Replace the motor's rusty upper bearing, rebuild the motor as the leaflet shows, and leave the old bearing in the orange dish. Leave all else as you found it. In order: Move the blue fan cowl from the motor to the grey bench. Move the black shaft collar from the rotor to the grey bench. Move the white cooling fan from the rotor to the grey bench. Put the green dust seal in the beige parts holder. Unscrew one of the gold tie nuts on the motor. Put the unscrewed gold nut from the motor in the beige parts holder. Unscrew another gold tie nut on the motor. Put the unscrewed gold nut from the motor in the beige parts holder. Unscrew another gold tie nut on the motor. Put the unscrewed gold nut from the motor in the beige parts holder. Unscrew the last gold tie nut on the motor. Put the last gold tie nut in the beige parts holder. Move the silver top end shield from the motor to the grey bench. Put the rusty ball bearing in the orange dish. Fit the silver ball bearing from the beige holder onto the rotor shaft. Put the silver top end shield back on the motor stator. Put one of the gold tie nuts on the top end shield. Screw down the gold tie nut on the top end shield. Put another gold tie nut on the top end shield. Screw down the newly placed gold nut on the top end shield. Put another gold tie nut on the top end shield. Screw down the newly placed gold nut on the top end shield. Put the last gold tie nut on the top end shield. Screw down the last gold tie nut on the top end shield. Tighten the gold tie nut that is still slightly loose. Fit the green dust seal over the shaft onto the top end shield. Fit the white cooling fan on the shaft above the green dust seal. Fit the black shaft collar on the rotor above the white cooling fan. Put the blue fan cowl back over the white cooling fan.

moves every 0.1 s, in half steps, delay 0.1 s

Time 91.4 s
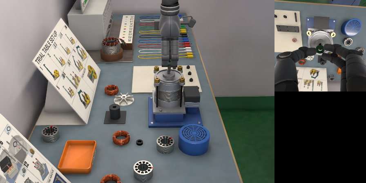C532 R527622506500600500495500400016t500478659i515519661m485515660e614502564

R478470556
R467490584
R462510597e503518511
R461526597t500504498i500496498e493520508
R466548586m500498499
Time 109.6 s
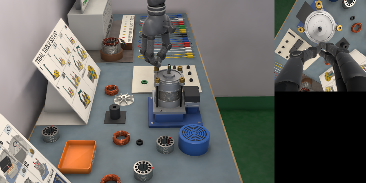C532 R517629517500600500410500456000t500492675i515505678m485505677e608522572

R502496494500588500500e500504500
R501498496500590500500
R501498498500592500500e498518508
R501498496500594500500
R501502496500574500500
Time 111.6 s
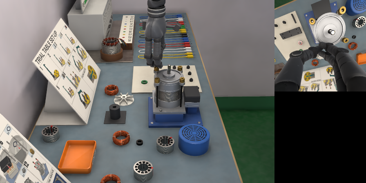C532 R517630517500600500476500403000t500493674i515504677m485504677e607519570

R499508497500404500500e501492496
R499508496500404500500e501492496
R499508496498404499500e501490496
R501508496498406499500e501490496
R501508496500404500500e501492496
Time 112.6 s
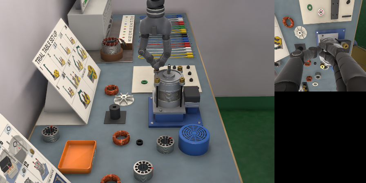C532 R516630517500600500600500500000t500494674i515504677m485504677e608509565

R504508495500404500500e499488491
R503508497500406500500e499488491
R505508497498406499500e497490491
R505508497501404498500e497488491
R505508497500404500500e495486488
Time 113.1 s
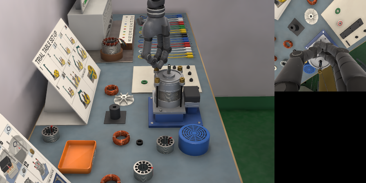C532 R516630516500600500562500579000t500494674i515504677m485504677e608504561

R504508499500406500500e497486489
R504508499500404500500e496486486
R504508499500404500500e496486486
R504508499500404500500e494486486
R504508501500404500500e495484484
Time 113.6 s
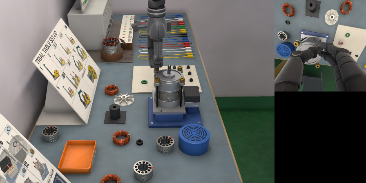C532 R517630516500600499477501597000t500494674i515504677m485504677e608497557

R504508501500418500500
R502508501500452500500
hold
hold
R503498499502504501500e498510508
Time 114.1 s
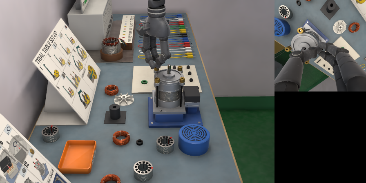C532 R517630516500600499442501582000t500493674i515504677m485504677e609495555

R503488499502516501500e502514513
R501488498502548501500e501520517
R501492496502580501500e498526518
R501494496501594498500e496528518
R499496496500596500500
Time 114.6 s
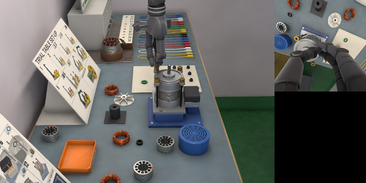C532 R517628516500600499493501600000t500493675i515504677m485504677e609499559

R499498496502596501500
R501498498503596499500e495524515
R499498497500596500500t500501500i500499499m500499499
R499498497500598500500t500499501i500500499m500501500e497524516
R500498500502596501500i500500499m500499500
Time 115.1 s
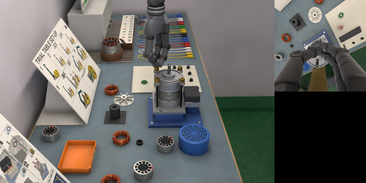C532 R517628516500600499576501565000t500493675i515505677m485505677e609506563

R501498498502596501500i500499500m500499500
R501498498500596500500e496524511
R501496498500596500500
R501498498500596500500
R503498499501596498500i500499500e493522508
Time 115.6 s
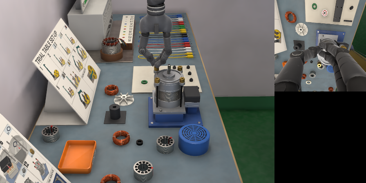C532 R517628517499600500598500478000t500492676i515505678m485505678e609512567

R501498498501596498500
R501498498502596501500t500499500
R503498499502596501500m500500499e499520510
R505496497500594500500i500500499
R503496497500592500500i500499499m500499500e498518508
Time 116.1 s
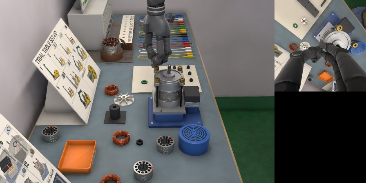C532 R517628517500600500542500409000t500492675i515505678m485505677e609516569

R503498497501592498500t500501500m500499500
R501498496500592500500
R501498496502592501500e498518508
R503498499502592501500
R503498497500592500500e498518508
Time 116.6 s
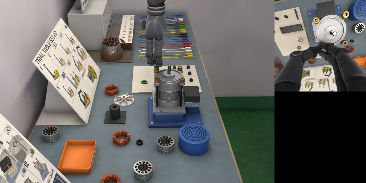C532 R517628517500600501455500410000t500492676i515505678m485505678e608521571

R503498497500592500500
R502496494500590500500
R502498494500588500500
R501498496500586500500
R501496496500586500500
